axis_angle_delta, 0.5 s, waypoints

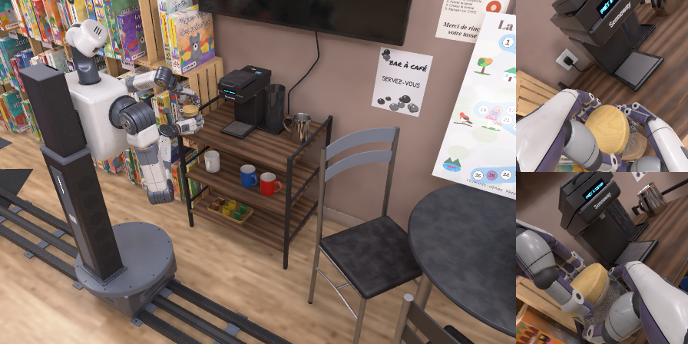R 531 28 358, 73 66 -19, 67 -74 0, 80, tips 15 3 124, 20 101 126, 4 95 126, -13 95 122, -28 94 107. L 527 25 404, 0 0 -100, -99 17 0, 77, tips 15 -3 125, 21 -95 125, 4 -95 125, -12 -91 122, -27 -91 108. Base. Camera -690 -1390 1358, 63 51 -59, 63 -78 -1

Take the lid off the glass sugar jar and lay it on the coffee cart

right position: -0.1 0.0 0.1; gripper: 6.5; thumb: 0.5 4.0 -0.6; index: 0.0 -1.5 0.3; middle: 0.0 -1.2 -0.1; ring: 0.1 -0.5 0.0; little: 0.0 0.0 0.0
left position: -0.1 -0.1 1.3; rotation: 0.86 0.51 0.00 0.6; gripper: 6.2; thumb: 0.2 -3.8 -0.5; index: -0.1 2.1 0.0; middle: 0.1 1.4 -0.1; ring: 0.0 0.2 0.0; little: 0.0 0.0 0.0
base: 0.0 0.1 0.0
